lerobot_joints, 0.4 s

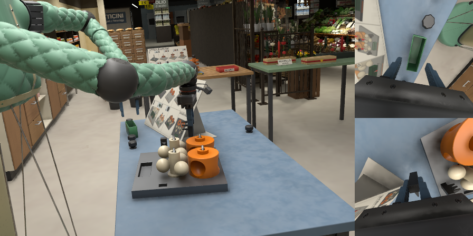R joints 69 6 -90 83 -111 84 -98, 723 225 944, 1 0 -100, -7 -100 0, 23. L joints 84 89 -123 135 59 -63 -14, 406 460 930, 0 0 -100, -92 -40 0, 62. Torso joints 858. Base. Camera 870 -1137 1354, -14 95 -27, 99 12 -8
{"right_j1.pos": 69.0, "right_j2.pos": 5.9, "right_j3.pos": -90.2, "right_j4.pos": 83.1, "right_j5.pos": -111.4, "right_j6.pos": 84.5, "right_j7.pos": -98.0, "right_grip.pos": 21, "left_j1.pos": 83.6, "left_j2.pos": 89.3, "left_j3.pos": -122.8, "left_j4.pos": 134.8, "left_j5.pos": 59.5, "left_j6.pos": -63.4, "left_j7.pos": -13.5, "left_grip.pos": 57, "t1.pos": 858.5, "forward.pos": 0.0, "left.pos": 0.0, "turn_left.pos": 0.0}

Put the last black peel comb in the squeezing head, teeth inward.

{"right_j1.pos": 69.5, "right_j2.pos": 14.8, "right_j3.pos": -86.5, "right_j4.pos": 93.9, "right_j5.pos": -110.1, "right_j6.pos": 89.1, "right_j7.pos": -80.6, "right_grip.pos": 0, "left_j1.pos": 83.5, "left_j2.pos": 89.2, "left_j3.pos": -122.9, "left_j4.pos": 134.6, "left_j5.pos": 59.4, "left_j6.pos": -63.1, "left_j7.pos": -13.5, "left_grip.pos": 57, "t1.pos": 860.1, "forward.pos": 0.0, "left.pos": 0.0, "turn_left.pos": 0.0}
